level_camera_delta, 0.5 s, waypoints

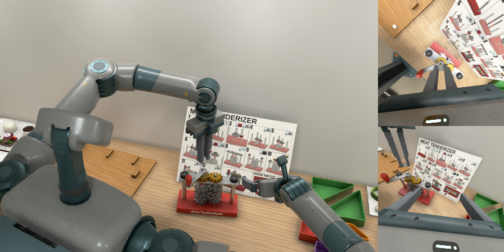R 270 941 1074, -14 54 83, 99 0 17, 128. L 73 941 1185, 0 100 0, 76 0 65, 18. Base. Camera 1169, 1 57 82, 100 -2 0

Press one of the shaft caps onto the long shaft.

R499500500500500500500 L504526498500501500482 B500500500
